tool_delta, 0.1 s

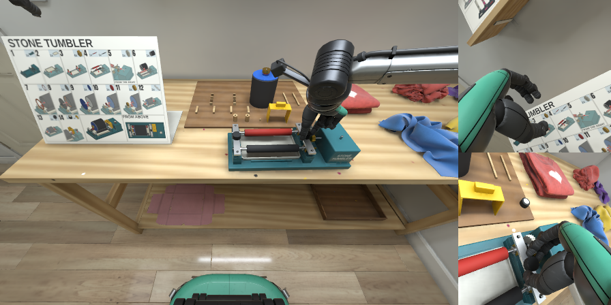R 220 293 326, 0 100 -1, 73 1 68, 22, tips 13 26 124, 24 62 126, 5 63 126, -10 43 55, -22 42 51. L -335 21 374, -9 87 48, 15 49 -86, 38, tips 15 -20 125, 24 -73 125, 6 -73 125, -10 -40 66, -21 -39 59. Base. Head 0 34. Camera 374, 0 76 65, 100 0 0

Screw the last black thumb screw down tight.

R501500500500501445512t501497500i500508499m501509499r500498504l500498503 L500500501500500500499t500500500i500500500m500500500r500500500l500500500 B500500500
